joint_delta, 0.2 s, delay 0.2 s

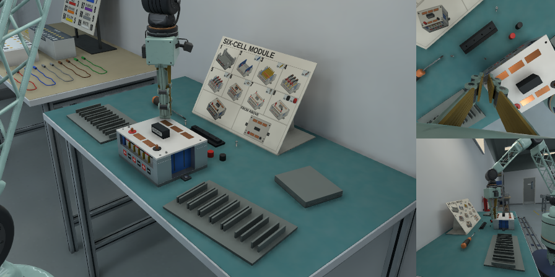R joints 60 30 102 0 49 71, 398 -642 115, 0 1 -100, -75 66 1, 13. Torso joints 10. Camera -680 3 668, 71 -53 -46, -60 -80 0

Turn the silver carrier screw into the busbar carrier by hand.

R478497508495489526498
